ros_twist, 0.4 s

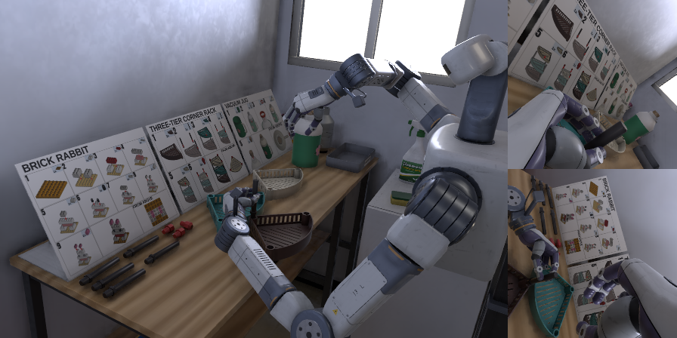R 485 -87 321, 30 -24 -93, 75 66 7, 30, tips 15 24 124, 24 70 125, 6 69 125, -10 40 66, -22 39 59. L 582 -13 124, -20 -98 0, -98 20 -2, 10, tips 14 -32 124, 22 -57 125, 6 -57 125, -10 -43 56, -22 -41 51. Camera 32 1022 659, 44 -82 -36, -87 -49 6

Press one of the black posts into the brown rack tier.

right_twist: {linear: {x: 0.000, y: 0.000, z: 0.000}, angular: {x: 0.00, y: 0.00, z: 0.00}}
right_gripper: {position: 0.030}
right_thumb: {thumb_x: 0.000, thumb_y: 0.000, thumb_z: 0.000}
right_index: {index_x: 0.000, index_y: 0.000, index_z: 0.000}
right_middle: {middle_x: 0.000, middle_y: 0.000, middle_z: 0.000}
right_ring: {ring_x: 0.000, ring_y: 0.000, ring_z: 0.000}
right_little: {little_x: 0.000, little_y: 0.000, little_z: 0.000}
left_twist: {linear: {x: 0.000, y: 0.000, z: -0.017}, angular: {x: 0.00, y: 0.00, z: 0.00}}
left_gripper: {position: 0.000}
left_thumb: {thumb_x: 0.000, thumb_y: 0.000, thumb_z: 0.000}
left_index: {index_x: 0.000, index_y: 0.000, index_z: 0.000}
left_middle: {middle_x: 0.000, middle_y: 0.000, middle_z: 0.000}
left_ring: {ring_x: 0.000, ring_y: 0.000, ring_z: 0.000}
left_little: {little_x: 0.000, little_y: 0.000, little_z: 0.000}
